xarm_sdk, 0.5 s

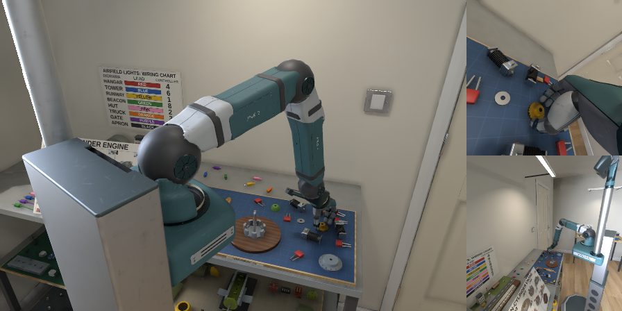R 624 -62 35, 0 -2 -100, 99 -11 0, 40, tips 15 19 124, 21 74 125, 4 74 125. Base. Camera -278 -458 794, 66 59 -47, 66 -75 -1
arm.set_servo_cartesian([624.0, -62.3, 35.4, -179.9, 1.0, 83.6])
arm.set_gripper_position(351)
arm.move_thumb(15.1, 19.2, 124.1)
arm.move_index(21.0, 73.7, 125.2)
arm.move_middle(4.2, 73.9, 125.0)
base.move(0.0, 0.0, 0.0)

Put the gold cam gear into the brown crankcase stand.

arm.set_servo_cartesian([624.0, -62.2, 35.5, -180.0, 1.2, 83.6])
arm.set_gripper_position(112)
arm.move_thumb(15.1, 31.4, 123.8)
arm.move_index(21.1, 58.7, 125.4)
arm.move_middle(4.2, 58.1, 125.2)
